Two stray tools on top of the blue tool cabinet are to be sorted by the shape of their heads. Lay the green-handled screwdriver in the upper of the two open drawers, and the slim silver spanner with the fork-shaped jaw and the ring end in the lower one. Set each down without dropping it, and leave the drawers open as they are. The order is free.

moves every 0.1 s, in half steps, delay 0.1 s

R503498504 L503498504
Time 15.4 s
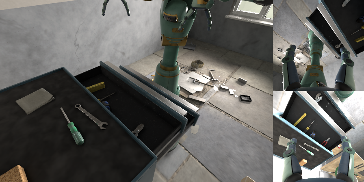C541 R479536406500600500600500497083t500451596i500549597e447521453 L550542382500600500400500503083t500550596i500451597e609516397

R503502504 L503502504
R503510504e500512496 L504510502e498512499
R504520502e501526494 L504522502e498524499
R502530501e501536494 L504532502e499534497
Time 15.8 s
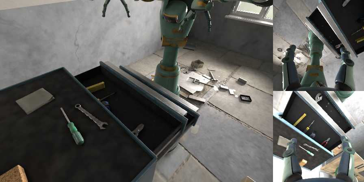C541 R480538406500600500600500497083t500450596i500549597e447521453 L550544382500600500400500503083t500550596i500451597e609517397

R501540503e499542497 L501540503e499540497
R503548504e500546500 L501548503e499548497
R503552504e500546500 L503552504e499552497
R504550502e501546498 L503550504e502550496
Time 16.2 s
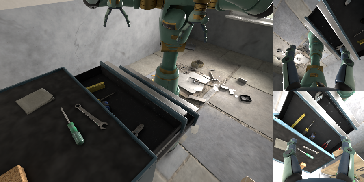C541 R479548406500600500600500497083t500450596i500549597e447530453 L550553382500600500400500503083t500550596i500451597e609526396

R504544502e500546496 L503544504e499546497
R501540503e500544496 L504540502e499544497
R501540503e500544496 L504540502e499542497
R503540504e500544496 L501540503e499544497
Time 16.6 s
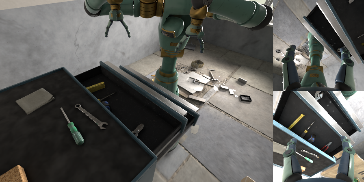C541 R479558406500600500600500497083t500450596i500549597e446540453 L550564382500600500400500503083t500550596i500451597e609536396

R503540504e500544496 L501542503e497544496
R503540504e500542496 L503542504e500544496
R504540502e501544494 L504540502e500544496
R502542501e501546494 L504542502e500546496
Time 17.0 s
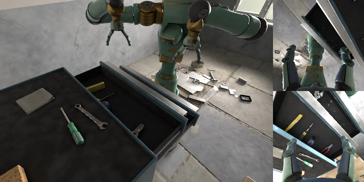C541 R480568406500600500600500497083t500450596i500549597e446549453 L550573382500600500400500503083t500550596i500451597e609546395

R501544503e500546496 L501542503e498546495
R503542504e500546496 L501540503e498546495
R503542504e501546494 L503542504e500546496
R501542503e501548494 L504542502e500546496
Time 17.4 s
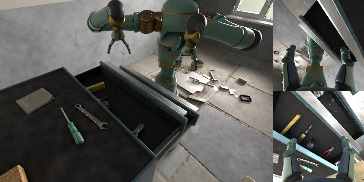C541 R480577406500600500600500497083t500450596i500549597e446559453 L550583382500600500400500503083t500550596i500451597e609556394

R501538503e500548491 L504540502e498544495
R503530504e502548487 L503532504e498540495
R503520504e501534489 L503520504e497528496
R503510504e501516494 L501508503
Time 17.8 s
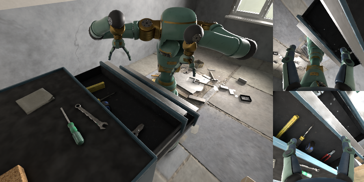C541 R480585406500600500600500497083t500450596i500549597e446569452 L550591382500600500400500503083t500550596i500451597e609565393

hold
hold
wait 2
R502498501t500501500i500499500 L505498503
R500498496502492501500t500509500i500488500e503498490 L518492500e515488501
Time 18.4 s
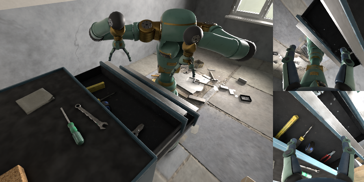C541 R480586406500600500600500497083t500450596i500549597e446571452 L550591382500600500400500503083t500550596i500451597e609567392

R497500488504484500500t500512500e501494483 L536484495e531472508
R497500479508476502500t500511499i500490499 L555476491
R495502473510468503500t500506501i500497501e504500478 L572470488e561458525
R494500471510464503500t500513501i500478499e508486469 L578468486e566448534
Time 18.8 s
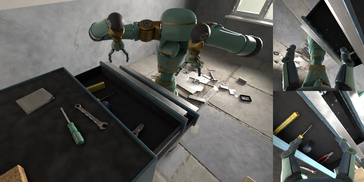C541 R479586403499600504600500509065t500462597i500537597e447570449 L557588380500600500400500503083t500550596i500451597e616563394

R492500470510464503500t500499500i500498500e508470473 L575466487e556456536
R492500470512466503500t500498499i500501499e511470472 L563470488e545472530
R491500472511466505500t500497499i500502499e513474468 L553476492e534480525
R492502470510464507500t500500499i500504499e513478468 L538484494e523488517
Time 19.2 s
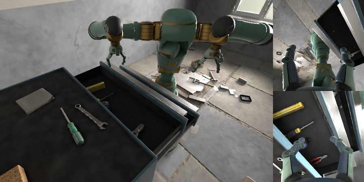C541 R477587396496599512594500535054t500465597i500530598e448565443 L572582377500600500400500503083t500550596i500451597e628553401

R494502471508464506500e516478468 L526488497e513490511
R494500471508464506500e516482468 L513494500
R493500472510464507500e517480468
R493502472509464509500
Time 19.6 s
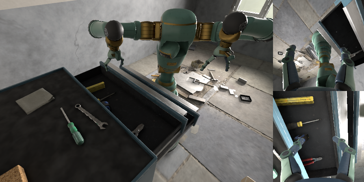C541 R474587390488598517581500559057t500466596i500533597e451560437 L578579375500600500400500503083t500550596i500451597e632551404

R494500471507464508500
R494500471507464508500e517482473
R494502471506464510500e520470476
R493500472505464509500e521468479
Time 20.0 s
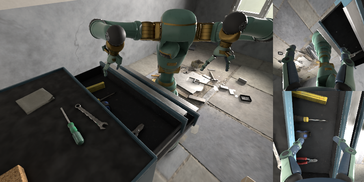C541 R472587383477596518562500579057t500466596i500534597e454557431 L578579375500600500400500503083t500550596i500451597e632551404

R493500472504466511500e521474479
R493500472504466511500e519482478
R494500471504464511500
R491500472504464511500
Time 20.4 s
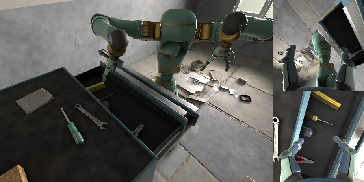C541 R470588376466593514539500592057t500466596i500534597e458551427 L578579375500600500400500503083t500550596i500451597e632551404

R493502472501464512500
R493502472501464512500
R493500472501464512500
R493500472501466512500
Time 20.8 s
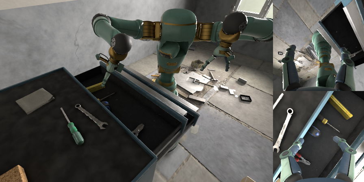C541 R468588369455589505512500599057t500465596i500534597e460551424 L578579375500600500400500503083t500550596i500451597e632551404

R493500472499464511500
R493500472497464512500
R492500474497464512500
R491502473497464512500
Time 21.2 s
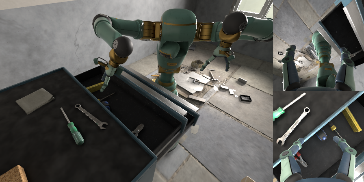C541 R466589362448585492485500599057t500465596i500534597e461551423 L578579375500600500400500503083t500550596i500451597e632551404

R491502472497464512500
R493500472495464511500
R492500474495466511500
R491500473494466508500
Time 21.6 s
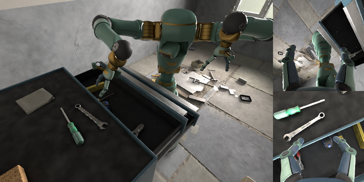C541 R464589355445580475458500591057t500465596i500534597e460552423 L578579375500600500400500503083t500550596i500451597e632551404

R491500472494464508500
R491500473493464510500
R491500473491464509500
R491500473492464507500
